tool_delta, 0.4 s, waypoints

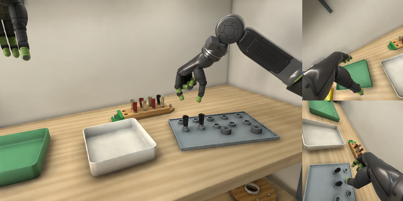R 106 214 615, 0 100 1, -87 -1 50, 23, tips 15 20 124, 15 74 126, 7 44 74, -10 40 66, -21 39 59. L -279 34 460, 0 100 0, 57 0 -82, 96, tips 15 12 123, 21 -106 124, 4 -106 125, -13 -107 122, -28 -104 102. Camera 322, -2 33 94, 100 7 0

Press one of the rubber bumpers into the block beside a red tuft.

R499407507501500504502t500499500i500502500m500499500r500500500l501500500 L500500500500500500500
